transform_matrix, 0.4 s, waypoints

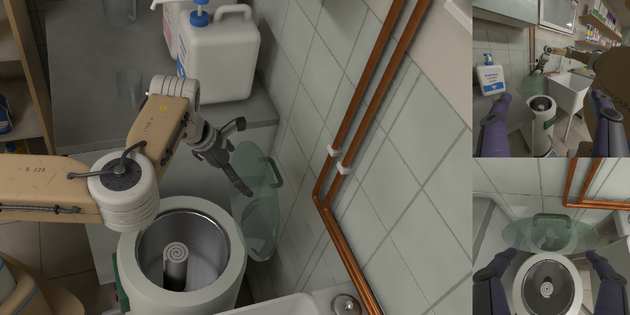R 456 -586 986, 43 -41 -80, -70 -72 0, 114, tips 0 -65 146, 0 65 146. L 264 105 1183, 6 -100 -8, -99 -7 13, 126, tips 0 75 146, 0 -74 147. Camera -153 -794 1772, 61 22 -76, 46 -88 12
right matrix: 0.578 -0.695 0.427 0.456 -0.559 -0.719 -0.413 -0.586 0.594 0.000 -0.804 0.986; gripper: 0.114; thumb: 0.000 -0.065 0.146; index: 0.000 0.065 0.146
left matrix: 0.132 -0.989 0.059 0.264 -0.070 -0.069 -0.995 0.105 0.989 0.127 -0.078 1.183; gripper: 0.126; thumb: 0.000 0.075 0.146; index: 0.000 -0.074 0.147

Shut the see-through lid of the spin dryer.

right matrix: 0.545 -0.709 0.448 0.507 -0.545 -0.705 -0.453 -0.635 0.637 0.003 -0.771 1.006
left matrix: 0.133 -0.989 0.058 0.264 -0.072 -0.068 -0.995 0.105 0.989 0.128 -0.081 1.183
